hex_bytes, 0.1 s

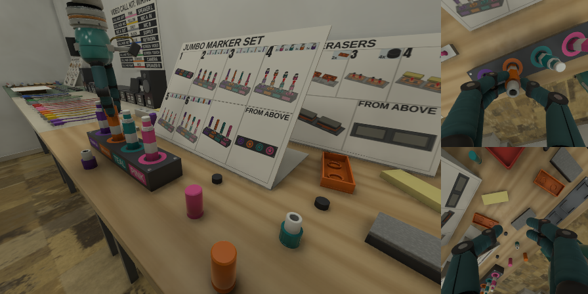R 313 -39 168, 1 100 0, 2 0 -100, 39, tips 0 -29 145, 12 28 146, -12 28 146. L -244 87 400, 0 100 0, 42 0 -91, 15, tips 0 16 145, 12 -16 146, -12 -17 146. Base. Head 40 25. Camera 204, 0 42 91, 100 0 0

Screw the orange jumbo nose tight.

800800800800800800AFF8008008008008008008008008007FA8018028087FCABFFF1800800800800800800800800800800800800800800
